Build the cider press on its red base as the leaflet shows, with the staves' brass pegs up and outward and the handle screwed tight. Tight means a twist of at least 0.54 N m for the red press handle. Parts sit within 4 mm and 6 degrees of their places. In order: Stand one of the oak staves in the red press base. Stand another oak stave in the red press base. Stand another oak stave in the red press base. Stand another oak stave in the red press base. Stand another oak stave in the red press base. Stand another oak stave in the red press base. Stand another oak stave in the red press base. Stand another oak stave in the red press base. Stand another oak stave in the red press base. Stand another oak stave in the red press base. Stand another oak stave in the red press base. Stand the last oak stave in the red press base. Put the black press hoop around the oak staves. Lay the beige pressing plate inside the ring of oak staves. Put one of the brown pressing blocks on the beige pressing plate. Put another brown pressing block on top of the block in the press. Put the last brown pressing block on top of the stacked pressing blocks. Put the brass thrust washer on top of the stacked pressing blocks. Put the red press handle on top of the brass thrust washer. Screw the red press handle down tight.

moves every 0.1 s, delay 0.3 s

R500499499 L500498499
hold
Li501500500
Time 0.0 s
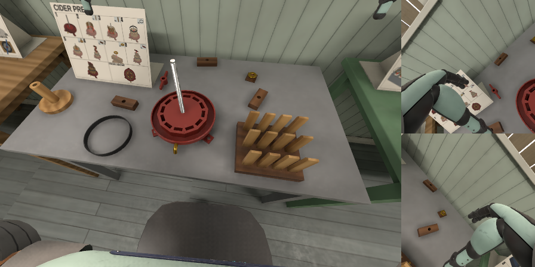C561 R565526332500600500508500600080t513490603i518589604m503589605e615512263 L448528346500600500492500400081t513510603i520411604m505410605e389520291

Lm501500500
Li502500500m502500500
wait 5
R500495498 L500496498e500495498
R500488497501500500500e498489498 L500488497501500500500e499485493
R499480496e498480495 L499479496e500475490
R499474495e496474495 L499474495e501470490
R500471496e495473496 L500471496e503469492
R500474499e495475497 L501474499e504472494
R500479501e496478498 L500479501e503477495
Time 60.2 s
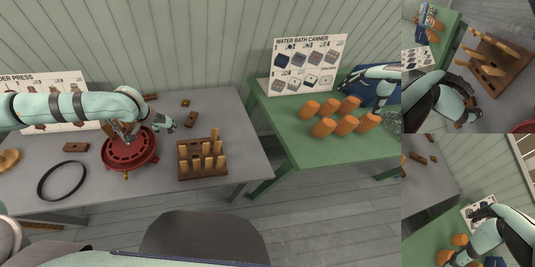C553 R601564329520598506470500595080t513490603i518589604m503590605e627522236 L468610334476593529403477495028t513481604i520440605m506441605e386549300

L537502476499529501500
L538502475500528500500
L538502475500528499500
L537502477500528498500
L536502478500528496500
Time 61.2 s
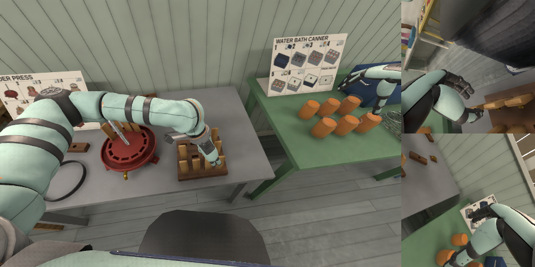C553 R601564329520598506470500595080t513490603i518589604m503590605e627522235 L508614311515593535445478581028t513481604i520440605m506441605e419560317

L532502481496527492500
L532501481496527492500
L532501482496527492500
L531502483495527492500
L531502483494527493500
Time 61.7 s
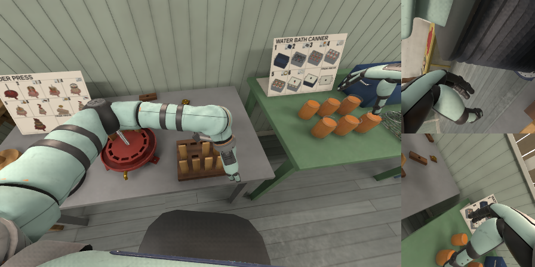C553 R601564329520598506470500595080t513490603i518589604m503590605e627522236 L530616298543590512496489599028t513481604i520440605m506441605e438569317

L529502484494525494500
L525501486494522495500
L520501489495517496500
L513500492497511497500e527495491
L507499495499506499500e516493495
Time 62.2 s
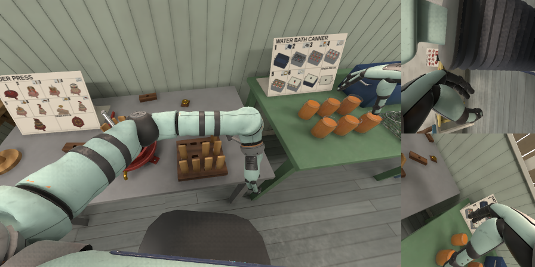C553 R601564329520598506470500595080t513490603i518589604m503590605e626522236 L544617290550584481538499592028t513481604i520440605m506441605e462574310

Le507496498
hold
hold
hold
hold
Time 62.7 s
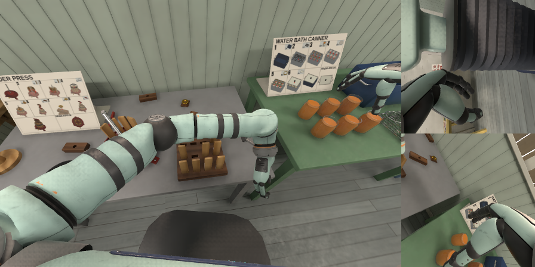C553 R601564329520598506470500595080t513490603i518589604m503590605e626522236 L549618287549582472548501588028t513481604i520440605m506441605e470572308

L498499499
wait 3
B500499503
B501498512
B503496525
B504493538
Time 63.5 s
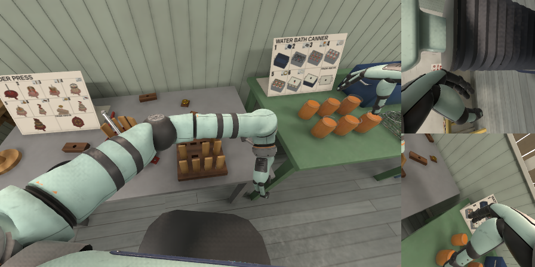C553 R601564329520598506470500595080t513490603i518589604m503590605e627522236 L548618288549582472548500588028t513481604i520440605m506441605e470572308

B505491549
B506490558
B507489566
B508488572
B508488574
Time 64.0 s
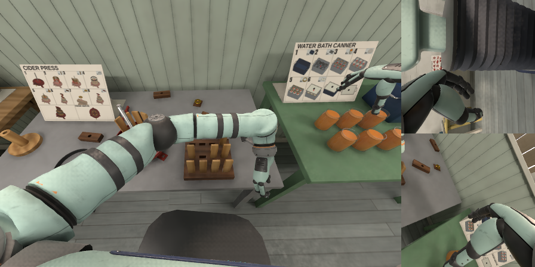C553 R601564329520598506470500595080t513490603i518589604m503590605e626522236 L548618288549582472548501588028t513481604i520440605m506441605e469572308

B508488574
B508488572
B508488568
B507489561
B505491552
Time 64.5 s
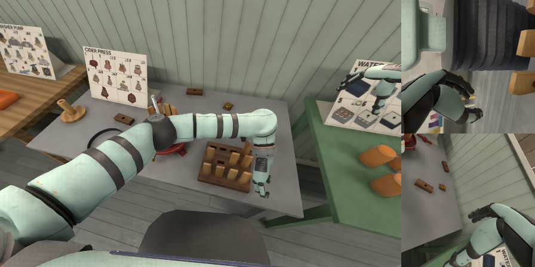C553 R601564329520598506470500595080t513490603i518589604m503590605e626522232 L548618288549582472548500588028t513481604i520440605m506441605e471573308

B504493541
B503495528
L498498498 B502498515
hold
hold
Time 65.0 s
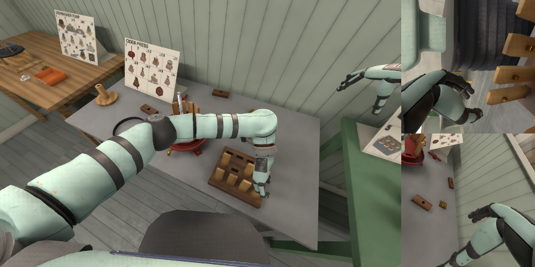C553 R601564329520598506470500595080t513490603i518589604m503590605e626522234 L548618287549582472548500588028t513481604i520440605m506441605e469572308

hold
hold
hold
hold
hold
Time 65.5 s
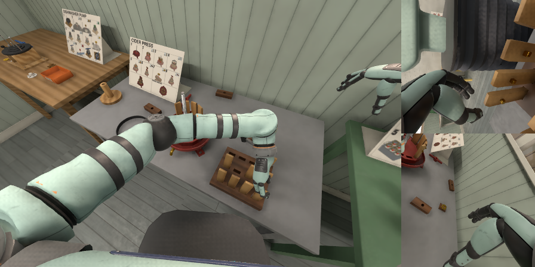C553 R601564329520598506470500595080t513490603i518589604m503590605e627522236 L548618287549582472548500588028t513481604i520440605m506441605e469573308

hold
L499506498e502500499
L499513498500500499500t500497500i500502500m500502500e502500499
L498516498i500501500e503500499
L498516499t500492499i500503500m500504499e503500498
L499515499t500499500i500499500m500501500e504503496
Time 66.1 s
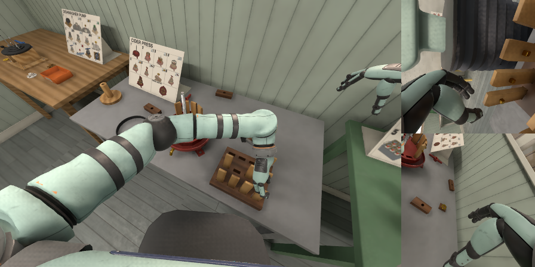C553 R601564329520598506470500595080t513490603i518589604m503590605e627522236 L548621287550582472548500588028t513481604i520441605m506441605e470572308

L499512499t500494499i500503500m500503499e504505496
L499506499t500502500i500501500m500499500
hold
Lt500504501
Lt500497500i500504500m500504500
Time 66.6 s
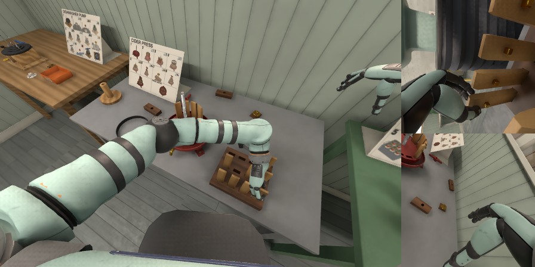C553 R601564329520598506470500595080t513490603i518589604m503590605e626522236 L548628287550582472548500588019t513475604i520443605m505444605e471574307

Lt500496500
L499499499t500495500i500504500
Lt500496500i500504500m500504500
Lt500497500i500504500m500504500
Lt500496500i500504500m500504500
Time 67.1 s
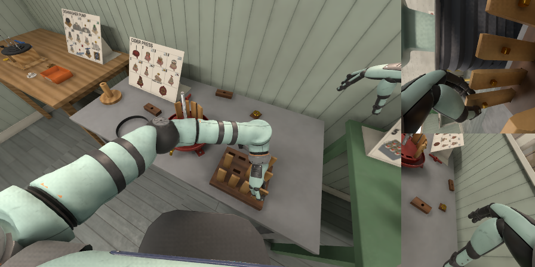C553 R601564329520598506470500595080t513490603i518589604m503590605e627522236 L548629287550582472548500588015t513474604i520447605m505447605e471574307

Lt500501500i500505500m500504500
Lt500497499i500501500m500501500
Lt501490496i499503498m500503498
Lt502483494i499505497m499505497
hold
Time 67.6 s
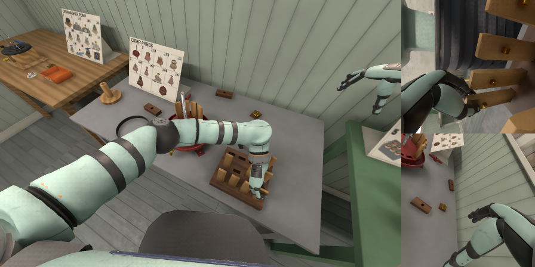C553 R601564329520598506470500595080t513490603i518589604m503590605e627522236 L548629287550582472548500588010t513473605i520451606m506451605e471574307

Li499507498m499506497
hold
Lt501486495
hold
L498496499
